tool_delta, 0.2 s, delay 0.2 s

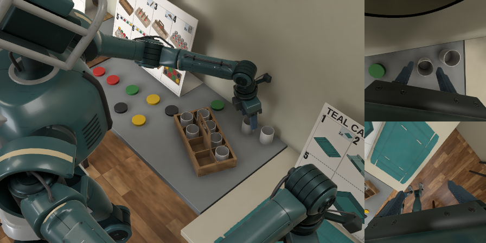R 201 781 399, 0 100 0, 8 0 -100, 110. L 227 1066 1020, 18 98 6, 33 0 -95, 58. Base. Camera 1124, 1 73 69, 100 -1 0

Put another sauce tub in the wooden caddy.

L498501510500500500500 B500500500
